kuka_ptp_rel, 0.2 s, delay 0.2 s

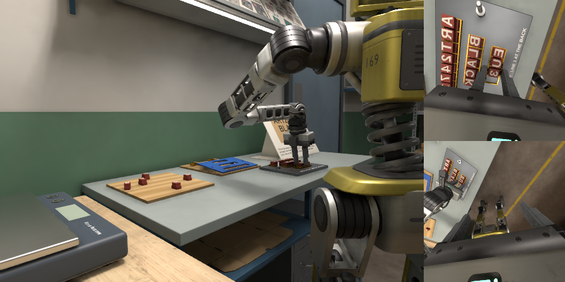R joints 107 35 -72 102 -69 113 -106, 382 -129 374, 0 0 -100, 0 -100 0, 110. L joints 54 30 -71 99 -123 82 15, 446 73 39, 14 -15 -98, -74 -67 0, 32. Torso joints 481. Base. Camera -623 392 227, 99 4 -9, 4 -100 -2

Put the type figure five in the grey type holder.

L: PTP_REL {A1 -1.81, A2 5.43, A3 2.29, A4 5.36, A5 1.08, A6 1.06, A7 6.22}
